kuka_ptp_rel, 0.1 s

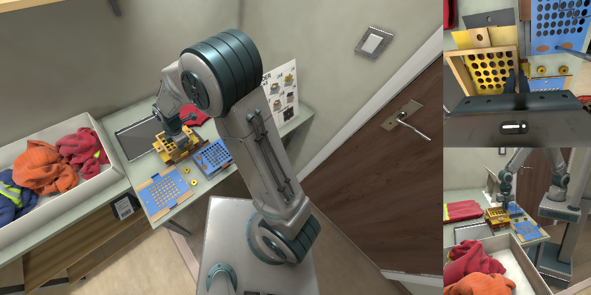R joints -50 32 0 108 0 40 97, 370 377 90, 0 0 -100, -72 -69 0, 7. Torso joints 505. Base. Head 6 57. Camera -7 157 703, 54 5 -84, 10 -100 0

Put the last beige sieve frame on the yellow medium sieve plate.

PTP_REL {A1 0.02, A2 0.37, A3 -0.02, A4 -0.01, A5 0.01, A6 -0.36, A7 -0.03}
GRIP(0.3)
